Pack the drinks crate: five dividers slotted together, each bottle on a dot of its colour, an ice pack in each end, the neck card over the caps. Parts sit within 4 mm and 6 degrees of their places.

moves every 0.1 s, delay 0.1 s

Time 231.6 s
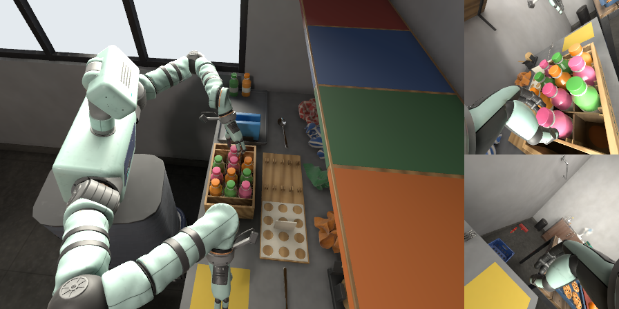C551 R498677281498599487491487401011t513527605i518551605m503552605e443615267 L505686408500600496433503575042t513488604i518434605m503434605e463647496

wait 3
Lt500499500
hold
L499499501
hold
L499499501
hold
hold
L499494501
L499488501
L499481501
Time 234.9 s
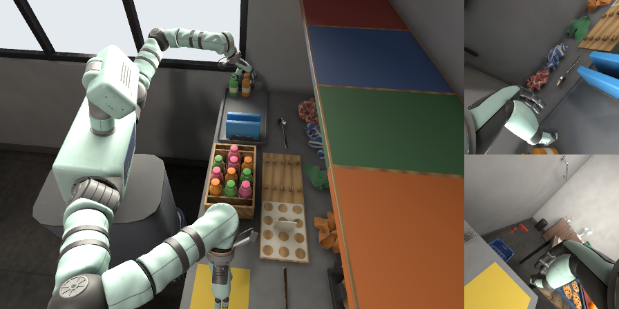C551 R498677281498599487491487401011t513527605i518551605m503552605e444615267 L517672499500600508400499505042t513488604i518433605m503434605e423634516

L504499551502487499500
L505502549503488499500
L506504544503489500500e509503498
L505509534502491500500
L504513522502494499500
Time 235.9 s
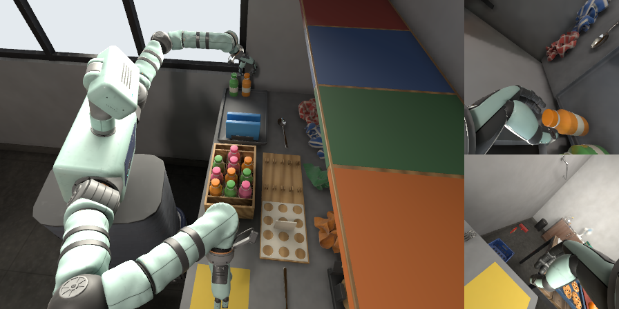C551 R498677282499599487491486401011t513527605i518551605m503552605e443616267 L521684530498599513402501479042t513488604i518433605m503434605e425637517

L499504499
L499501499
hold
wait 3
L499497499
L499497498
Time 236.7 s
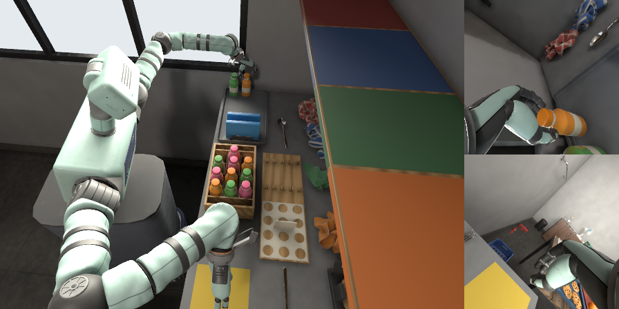C551 R498677282498599487491486401011t513527605i518551605m503552605e443616267 L521686530498599513402501479042t513488604i518433605m503434605e425638517

hold
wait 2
Lt500495500i500505500m501504500
hold
Lt500495500m500504500
Lt500496500i500504500m500504500
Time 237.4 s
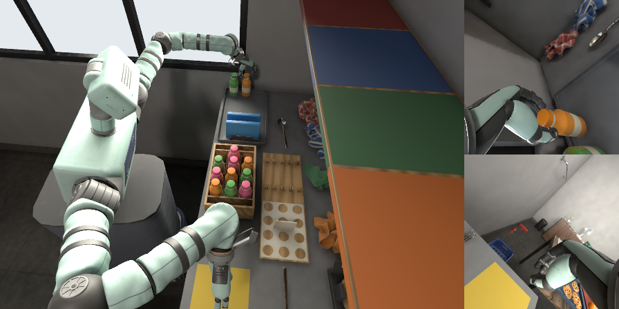C551 R498677282498599487491486401011t513527605i518551605m503552605e443616267 L521686530498599513402501479036t513485604i518437605m504436605e425638517

Lt500496500i500504500m500504500
Lt500496500m500504500
Lt500496500i500504500m500504500
Lt500496500i500504500m500504500
Lt500501500i500499500m500504500
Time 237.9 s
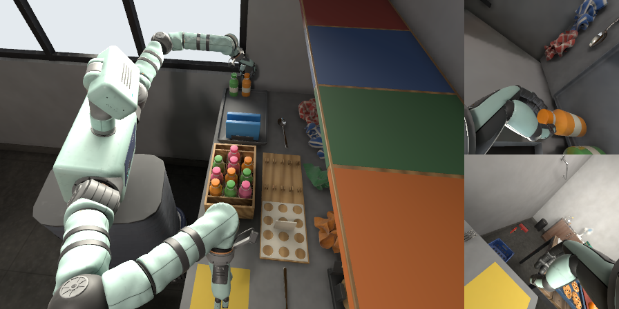C551 R498677282498599487491486401011t513527605i518551605m503552605e443616267 L521686530498599513402501479025t513480605i518442605m503442605e425638517

Lt500495499i500501500m500501500
Lt501488497i499506499m500502499
Lt501482495i499510497m500503498
Lt501487496i499508498
L499498500500499500500t501487497i500508498m500506499
hold
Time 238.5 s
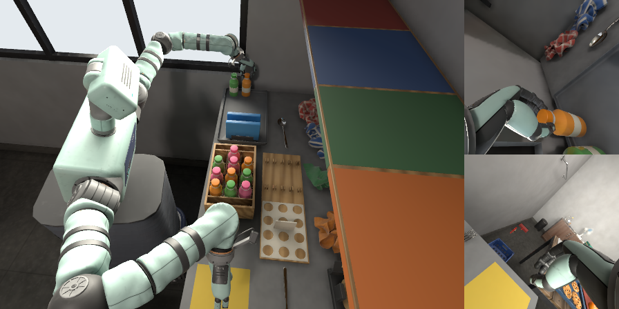C551 R498677282498599487491486401011t513527605i518551605m503552605e443616267 L521686530498599513402501479022t513477604i518443605m503442605e425638517

hold
Lm501505498
Re504493503 L499497500e503497499
L499495500
L499488500
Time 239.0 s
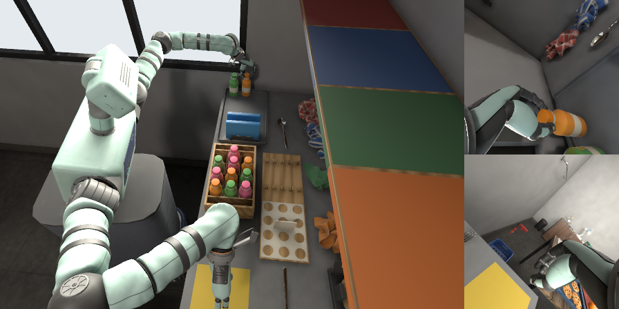C551 R498676282499599486491486401011t513527605i518551605m503552605e444615267 L521685530498599513402501478022t513478604i518443605m504443605e425637517

L499481499
L499470498
L498463499t500485496i499509498m500506498
L498458500t501483495i499510497m500507498
L499457498t501482494i499511497m500507497
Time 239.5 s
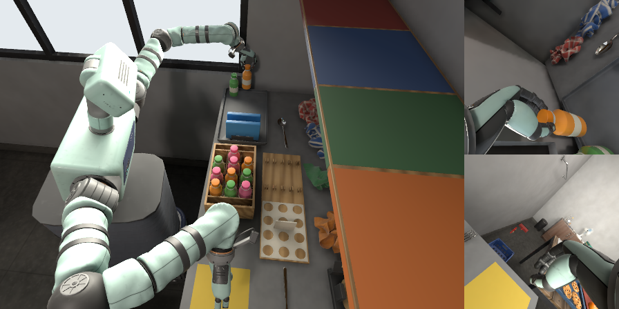C551 R498677282498599487491486401011t513527605i518551605m503552605e444614268 L521669530498599513402501478022t513477604i518443605m503443605e426633516

L498462492500502500500
L495470483500505500500
L492480472500507500500i499511497
L489490461500510500500
L488495454500512500500
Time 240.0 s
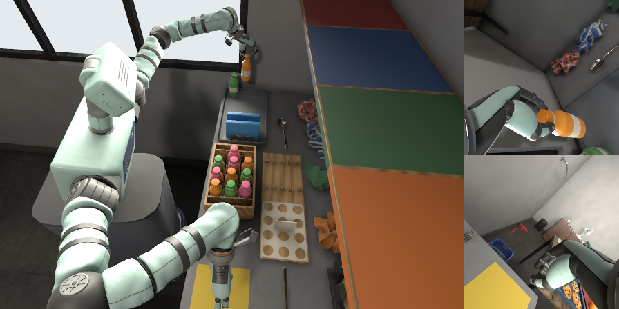C551 R498677282498599486491486401011t513527605i518551605m503552605e444614268 L519656520499599513401501487022t513477604i518443605m503443605e425631515

L487496453499513500500
L487497453499514500500
L487498452499514500500
L487499452500513501500
L486499452499513501500
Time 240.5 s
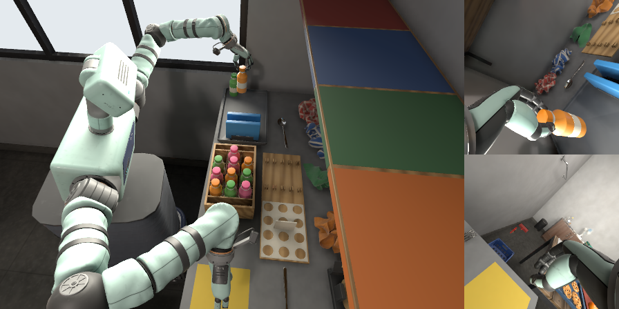C551 R498677282498599487491486401011t513527605i518551605m503552605e444614268 L513656494503599513401501512021t513477604i518443605m503443605e421629516

L486498451499514500500
L485498451499514500500e508497497
L485498452499513501500
L486499452499513501500
L487500452499514500500
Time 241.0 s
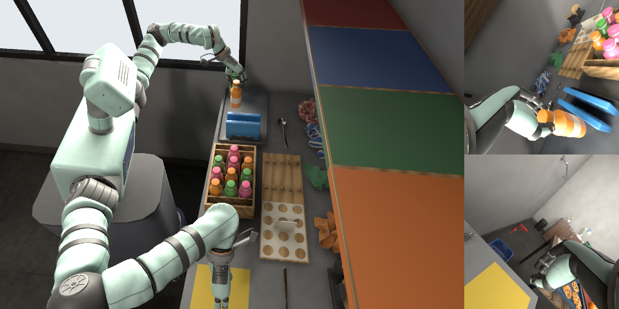C551 R498677281498599487491486401011t513527605i518551605m503552605e444614268 L505655468505599512407501536021t513477604i518443605m503443605e424628515

L487499452499514500500
L486498452499513500500
L486498452499513500500
L486497452499514500500
L486498453500514501500
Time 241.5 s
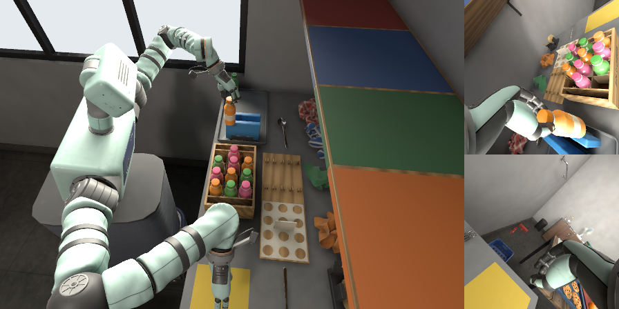C551 R498677281498599487491486401011t513527605i518551605m503552605e444614268 L499656441509599510419501559021t513477604i518443605m503443605e435628511

L487499454500513501500
L488501457499511500500
L490505463499508500500
L492508470499505500500
L493511477499503500500
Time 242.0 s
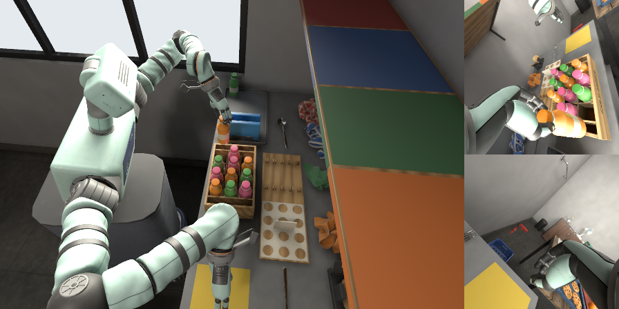C551 R498677281498599487491487401011t513527605i518551605m503552605e444614268 L493658418510599508433500574021t513477604i518443605m503443605e451628501

L493512481
L494510486
L496506490t500483495m501508498
L498502494
hold
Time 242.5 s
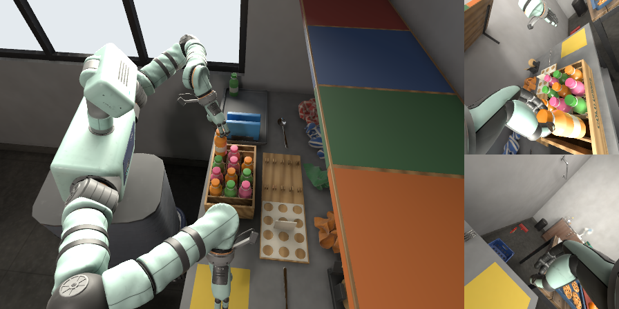C551 R498677281498599487491487401011t513527605i518551605m503552605e444614268 L491664409509599508434501575021t513477604i518444605m503443605e459630495

hold
hold
hold
L499499501
L499499502
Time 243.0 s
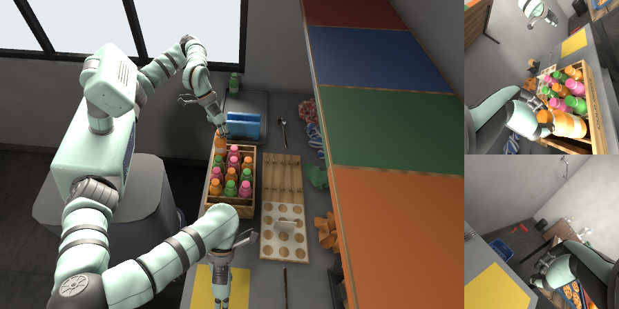C551 R498677281498599487491487401011t513527605i518551605m503552605e444614268 L491664409510599507434501575021t512477604i518444605m504443605e459630495

hold
hold
hold
L498499500500500499500
hold
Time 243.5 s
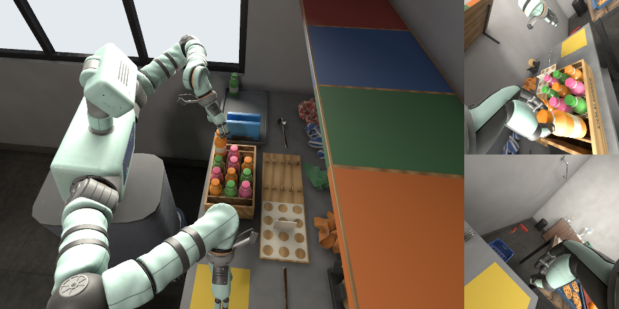C551 R498677281498599487491487401011t513527605i518551605m503552605e444614268 L491664409510599507434501575021t512477604i518444605m504443605e459630495

L497501500
L497503500499500499500
L498505500
L498506500
L498508500
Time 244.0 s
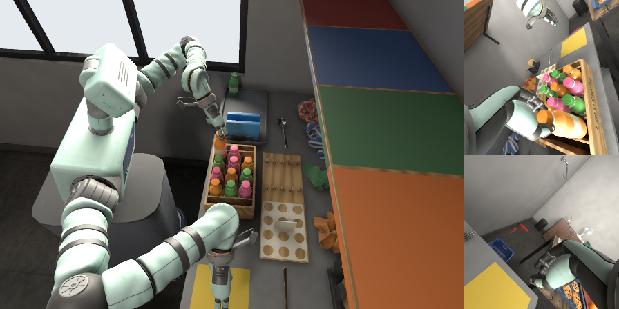C551 R498677281498599487491487401011t513527605i518551605m503552605e444614268 L491667409511599507434502575021t512477604i518444605m504443605e459632496

L498511500
L499513501
L499514501
L499515501t502483495m500508496
L499516500500500499500
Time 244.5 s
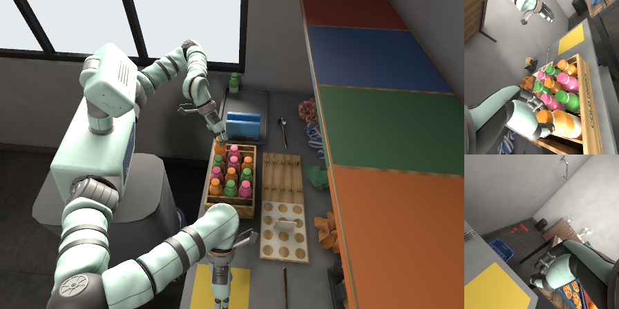C551 R498677281498599487491487401011t513527605i518551605m503552605e444614268 L491674409511599507434502575021t512477604i518444605m504443605e459636497

L499515500
L499514500
L498512500
L498509501
L498505500
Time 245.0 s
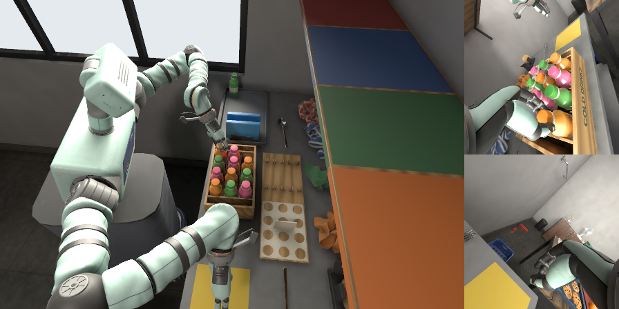C551 R498677281498599487491487401011t513527605i518551605m503552605e444614268 L491683409512599507434503575021t513477604i518444605m503443605e460641497

L498502500
L499500500
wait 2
Lt501487496i500507498m500506498
Lt500495499i500503499m500502499
Lt500501500i500499500m500499500
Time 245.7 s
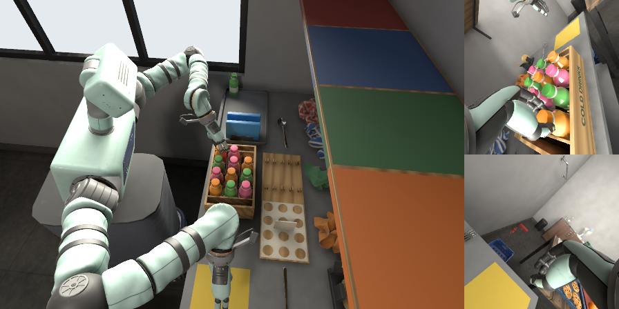C551 R498677281498599487491487401011t513527605i518551605m503552605e444614268 L491685408512599507434503575021t513478604i518444605m503443605e461643497

Lt500501500m500499500
Lt500502500i500498500m500498500
Lt500502500i500498500m500498500
Lt500506500i500494500m500494500
Lt500508500i500492500m500492500
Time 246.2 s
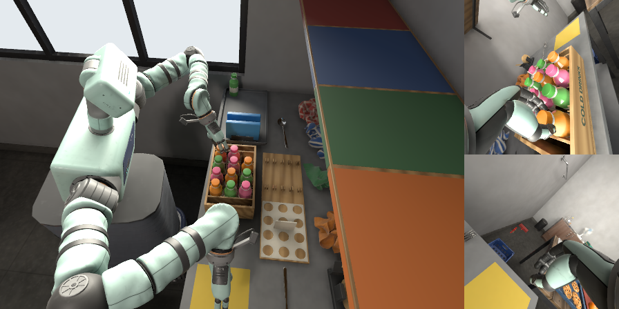C551 R498677281498599487491487401011t513527605i518551605m503552605e444614268 L491685408512599507434503575027t512480604i518441605m503440605e461643497

hold
hold
Lm501500500
hold
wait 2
L499495501
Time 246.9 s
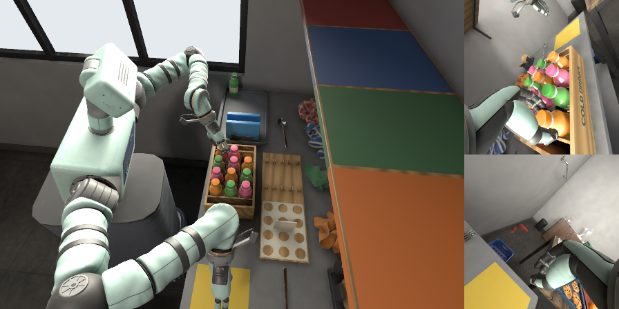C551 R498677281498599487491487401011t513527605i518551605m503552605e444614268 L491685408512599507434503575042t512488604i518434605m504434605e461643497

L499489501
L499482501
L499477502
L501478510500498500500
L503482522500495500500
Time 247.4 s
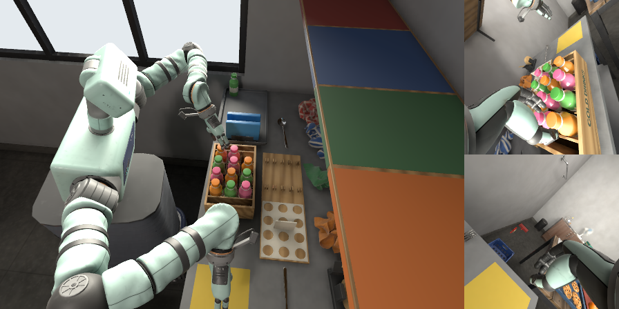C551 R498677281498599487491487401011t513527605i518551605m503552605e444614268 L491676410512599507433503574042t512488604i518434605m504434605e458637498

L504488535499491501500
L504493545499488501500
L504496549500487500500
L504497550500487500500
L505498550500487501500
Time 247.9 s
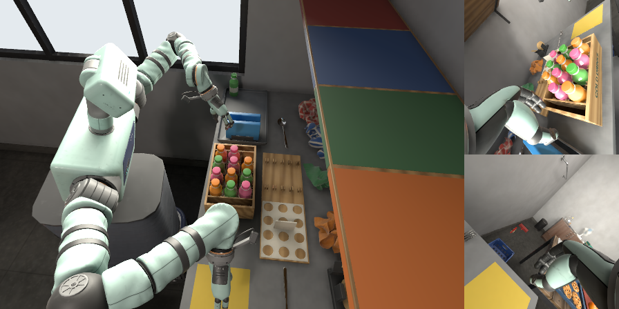C551 R498677281498599487491487401011t513527605i518551605m503552605e444614268 L493672432510599507420503560042t512488604i518434605m504434605e443634509

L507498550500487501500
L507499550500487500500
L507500550500487500500
L506499551500487500500
L505498552500487500500
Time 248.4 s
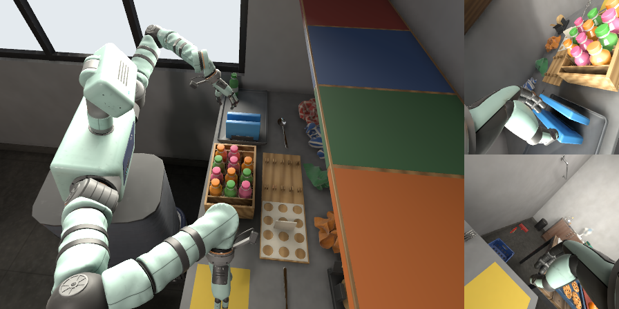C551 R498677281498599487491487401011t513527605i518551605m503552605e444614268 L497673460507599508408503539042t512488604i518434605m504434605e421630516

L504498551500487501500
L504498550500487501500
L504498550500487500500
L505498549500487500500
L505499550500486500500
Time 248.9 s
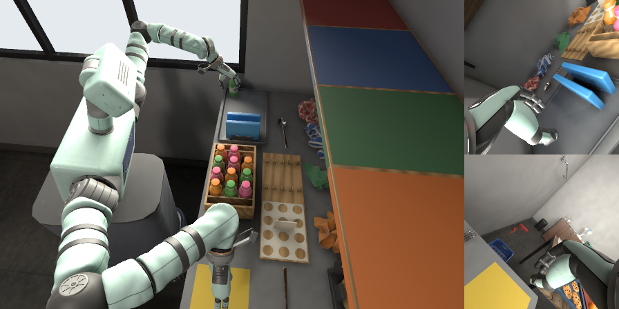C551 R498677281498599487491487401011t513527605i518551605m503552605e444614268 L500672488503600508401502514042t512488604i518434605m504434605e407626516

L505499549500486500500
L506499549500487500500
L506498549500487500500
L506500548500487501500
L507502544500489501500
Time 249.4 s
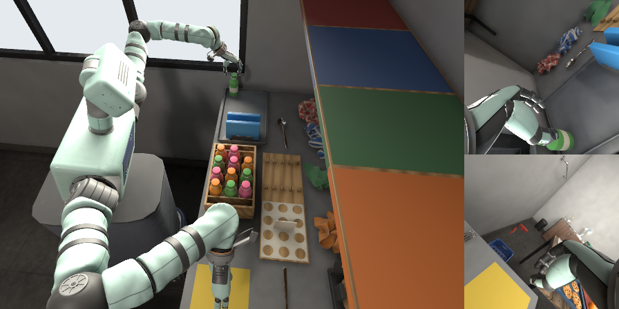C551 R498677282499599487491487401011t513527605i518551605m503552605e444614268 L503672517501600507401501489042t512488604i518434605m504434605e405625516

L505507534501491500500
L503513522501494500500
L501517511501497500500
L500519503
L500516499
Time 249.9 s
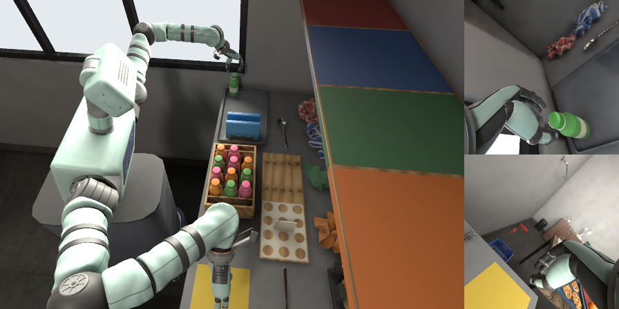C551 R498677282498599487491486401011t513527605i518551605m503552605e444614268 L505680531499600507403500477042t512488604i518434605m504434605e409628517

L499512499
L499508499
L499504499
L499501499
hold
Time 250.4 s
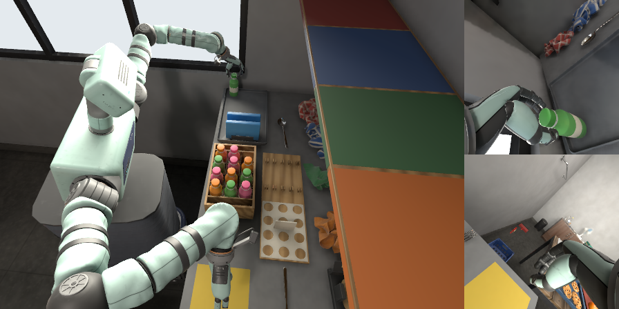C551 R498677282498599487491486401011t513527605i518551605m503552605e444614268 L505686531499600507403500477042t512488604i518434605m504434605e410629517

hold
hold
hold
L499498499
L499498498
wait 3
Lt500495500i500505500m500504500
hold
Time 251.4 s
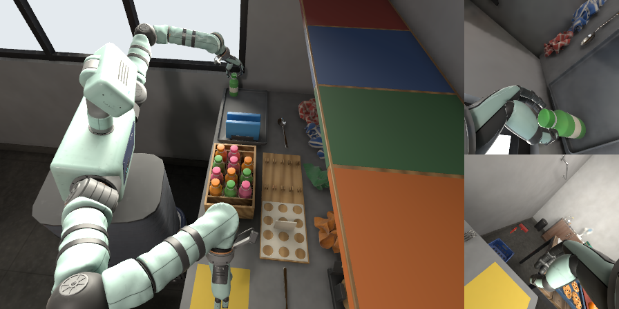C551 R498677282498599487491486401011t513527605i518551605m503552605e444614268 L505686530499600507403500477042t512488604i518434605m504434605e410629517

Lt500495500m500504500
Lt500495500i500504500m500504500
Lt500496500i500504500m500504500
Lt500496500i500504500m500504500
Lt500496500i500504500m500504500
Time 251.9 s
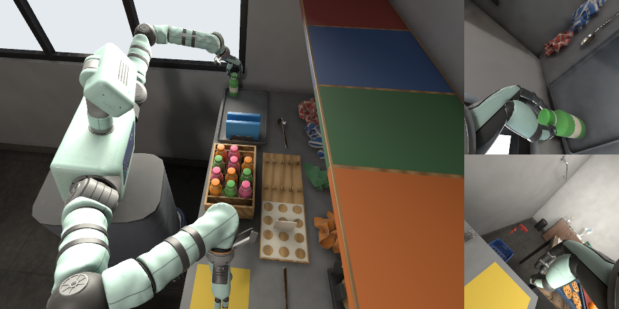C551 R498677282498599487491486401011t513527605i518551605m503552605e444614268 L505686530499600507403500477029t513482605i518440605m504440605e410629517

Lt500501500i500504500m499504500
Lt500501500i500499500m499504500
Lm500504500
Lm500504500
Lt501496499i499502500m501500500
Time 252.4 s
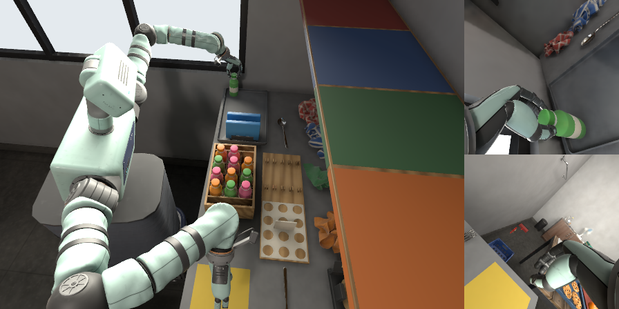C551 R498677282498599487491486401011t513527605i518551605m503552605e444614268 L505686530499600507403500477026t512482605i518442605m503445605e410629517

Lt501490498i499506499m500501499
L499497500t501489498i499507499m500501499
L499494500m500503499
L499486499t500489497i500507498m500504498
L498477498t500488497i500509497m500505498
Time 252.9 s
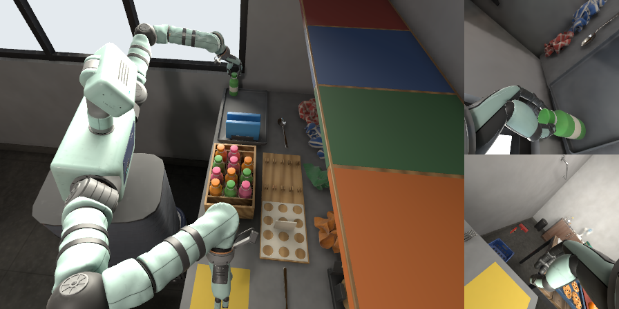C551 R498677282498599486491486401011t513527605i518551605m503552605e444614268 L505684530499600507403500477023t513479604i517443605m503445605e410629517

L498467498
L499459499t501486496i500509497
L500457498t501484495i499510497m500506498
L500458496t502482495i499511497
L499464489500503500500
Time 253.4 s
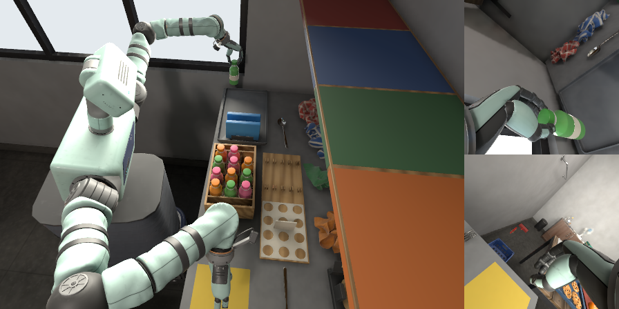C551 R498677282498599487491486401011t513527605i518551605m503552605e444614268 L505665530499600507403500477022t513479604i518444605m503445605e409627517

L499473478500506500500m501506498
L501483465500509500500t501483495i500512497
L503493454500512500500
L504498449500514500500
L504498448500515500500e513501499
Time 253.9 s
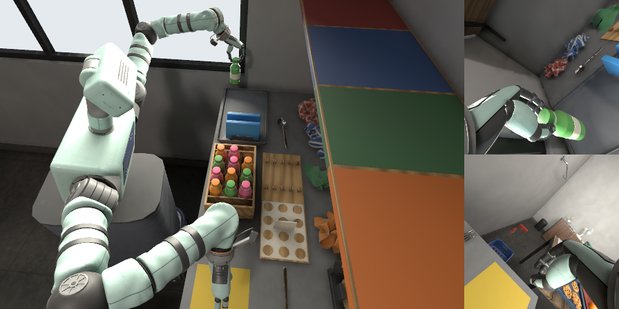C551 R498677282498599486491486401011t513527605i518551605m503552605e444614268 L506656512500600507400501493022t513479604i518444605m503445605e411627516

L504498447499515500500
L503498446499514500500
L503499447499514500500
L504499448499514500500
L505499448499514500500
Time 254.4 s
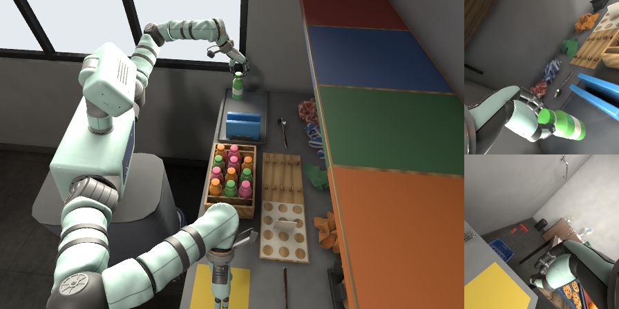C551 R498677282498599486491486401011t513527605i518551605m503552605e444614268 L510656480502600507403500523021t512479604i518444605m503445605e423629515

L505499448500515500500e530504492
L504499449499514500500
L504497449499514499500
L504496450500514499500
L504496451500514500500
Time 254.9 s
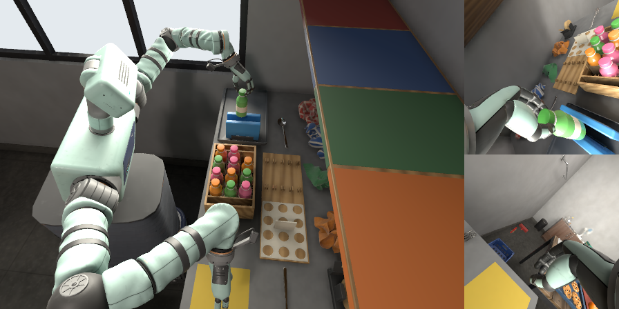C551 R498677281498599487491486401011t513527605i518551605m503552605e444614268 L513656454504600506411501546021t512479604i518444605m503445605e436631511

L504497451499514500500
L505498450499514500500
L504499451499514500500
L503500451499513499500
L503503456500510499500
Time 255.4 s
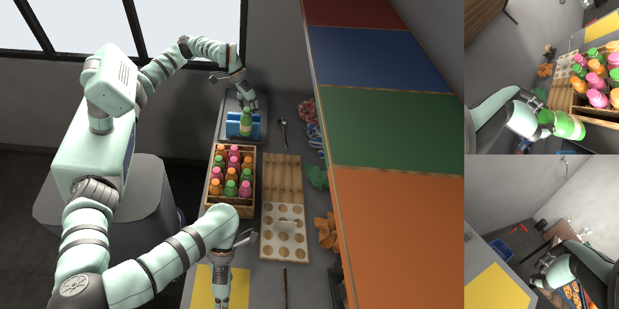C551 R498677281498599487491486401011t513527605i518551605m503552605e444614268 L517656424505600505428500570021t512479604i518444605m503445605e459633496

L502506464500507500500
L501509472499504500500
L500511479
L500510485
L500507490500500499500
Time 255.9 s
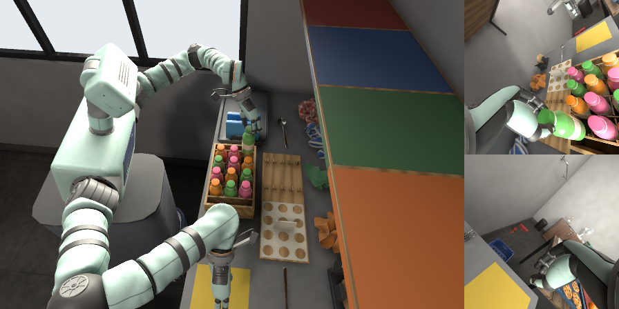C551 R498677281498599487491487401011t513527605i518551605m503552605e444614267 L518662408505600504434500575021t512479604i518444605m503445605e467636487

L499504494
Lt503483495
hold
hold
hold
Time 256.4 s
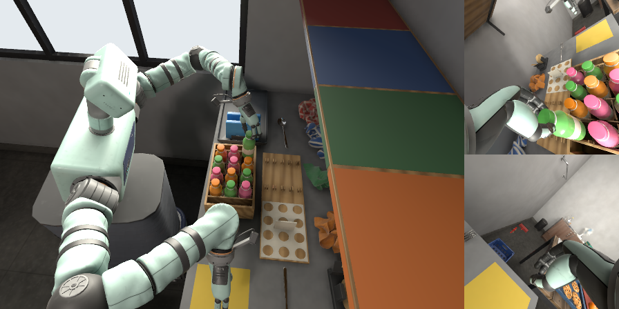C551 R498677281498599487491487401011t513527605i518551605m503552605e444614267 L518663407506600504434501575021t513479604i518444605m503445605e468636486

hold
L499498502
hold
hold
hold
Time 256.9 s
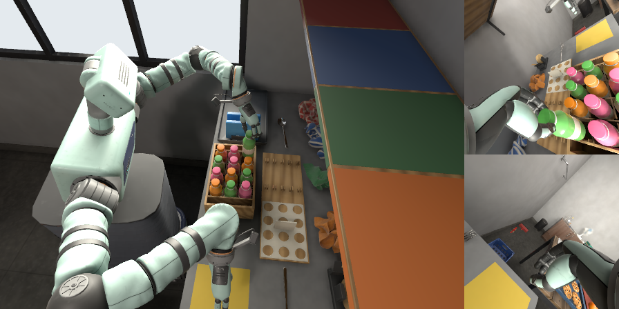C551 R498677281498599487491487401011t513527605i518551605m503552605e444614267 L518663407506600504434501575021t513479604i518444605m503446605e468636486

L498499500
L498500500499500500500
L498502500498500500500
L498503501
L499505501499501500500
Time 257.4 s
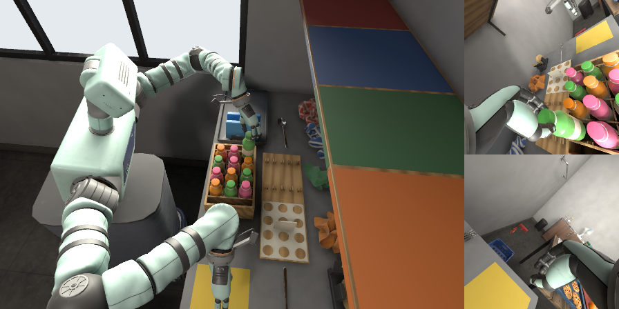C551 R498677281498599487491487401011t513527605i518551605m503552605e444614267 L518664407506600503434502575021t513479604i518444605m503446605e468637487

L499506501499501501500
L498508500
L498510500
L498512500t501483495i499512496
L498513500
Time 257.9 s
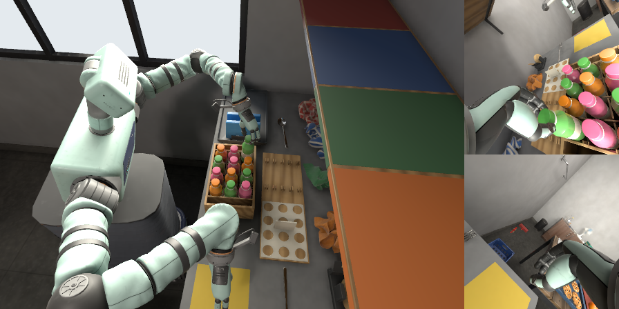C551 R498677281498599487491487401011t513527605i518551605m503552605e444614267 L518670407505600502434502575021t513479604i518444605m503446605e468640488

L499515501
L499517501
L499517501
L499516501
L498513500
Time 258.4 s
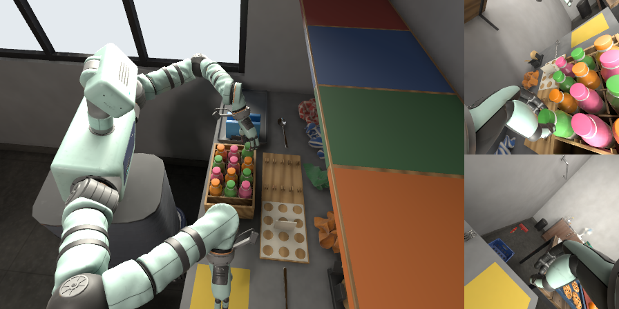C551 R498677281498599487491487401011t513527605i518551605m503552605e444614267 L518680407505600502434502575021t513479604i518444605m503446605e468646489

L498509500
L499506500
L499503501
hold
hold
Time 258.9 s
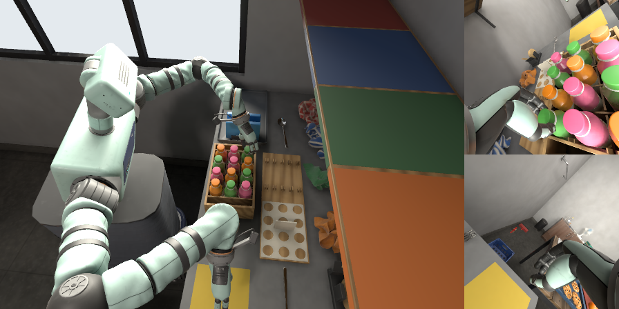C551 R498677281498599487491487401011t513527605i518551605m503552605e444614267 L518685407505600502434502575021t513479604i518444605m503446605e468649489

hold
Lt500491498i499506498m500503499
L499499500t500501500i500501500m500501500
Li500499500m500499500
Lt500501500i500498500m500498500
Lt500501500i500498500m500497500
Lt500502500i500497500m500497500
Lt500508500i500492500m500491500
Lt500507500i500493500
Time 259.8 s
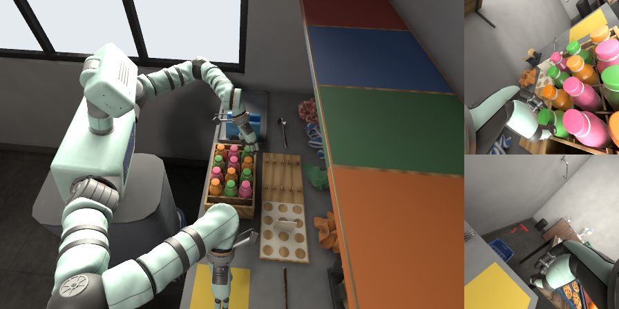C551 R498677281498599487491487401011t513527605i518551605m503552605e444614267 L518685407505600502434502575028t513482604i518441605m503442605e468649489

Lt500504500
Li499498500
hold
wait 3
L499494501
L499489501
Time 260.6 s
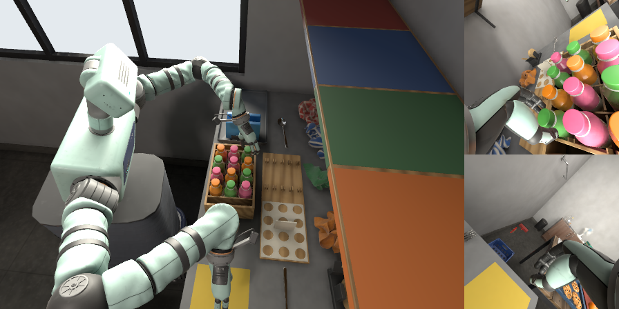C551 R498677281498599487491487401011t513527605i518551605m503552605e444614267 L518685407505600502434502575040t513487604i517434605m503435605e468649489

L498483502
L498479506500502500500
L497483513499507500500
L495490521499511500500
L493496528500514501500
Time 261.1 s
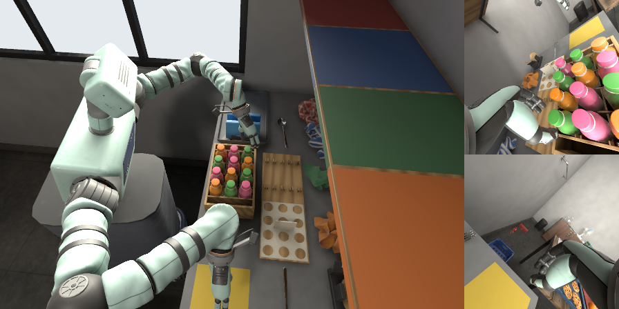C551 R498677281498599487491487401011t513527605i518551605m503552605e444614267 L517677410505600501438502578040t513487604i517434605m503435605e466646491

L492500532500516502500
L492502533500517501500
L492502533500517501500
L492501533500517502500
L492501534501517502500
